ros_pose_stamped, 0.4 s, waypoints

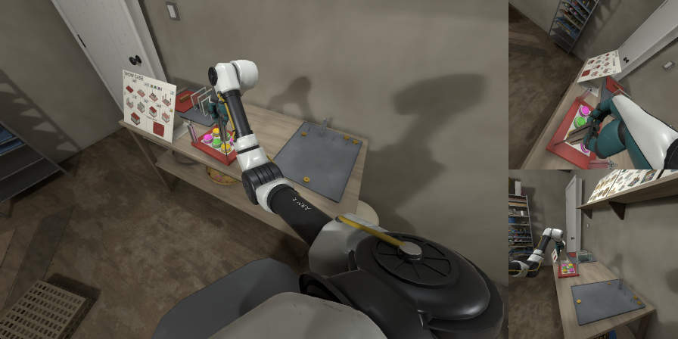R 658 -189 254, 7 -2 -100, 89 45 5, 20, tips 15 29 124, 23 64 125, 6 64 126, -10 42 59, -21 40 54. Base. Camera 78 -39 637, 58 -30 -76, -45 -89 1
pose: {position: {x: 0.6583, y: -0.1895, z: 0.2542}, orientation: {x: 0.523, y: 0.851, z: 0.011, w: 0.034}}
gripper: {position: 0.0204}
thumb: {thumb_x: 0.0147, thumb_y: 0.0290, thumb_z: 0.1244}
index: {index_x: 0.0234, index_y: 0.0643, index_z: 0.1254}
middle: {middle_x: 0.0065, middle_y: 0.0644, middle_z: 0.1257}
ring: {ring_x: -0.0096, ring_y: 0.0416, ring_z: 0.0588}
little: {little_x: -0.0215, little_y: 0.0403, little_z: 0.0536}
base: {forward: 0.0000, left: 0.0000, turn_left: 0.000}

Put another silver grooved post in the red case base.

pose: {position: {x: 0.6583, y: -0.1883, z: 0.2446}, orientation: {x: 0.523, y: 0.852, z: 0.010, w: 0.035}}
gripper: {position: 0.0051}
thumb: {thumb_x: 0.0152, thumb_y: 0.0351, thumb_z: 0.1231}
index: {index_x: 0.0230, index_y: 0.0616, index_z: 0.1247}
middle: {middle_x: 0.0063, middle_y: 0.0610, middle_z: 0.1245}
ring: {ring_x: -0.0096, ring_y: 0.0417, ring_z: 0.0586}
little: {little_x: -0.0213, little_y: 0.0404, little_z: 0.0536}
base: {forward: -0.0001, left: 0.0001, turn_left: 0.000}
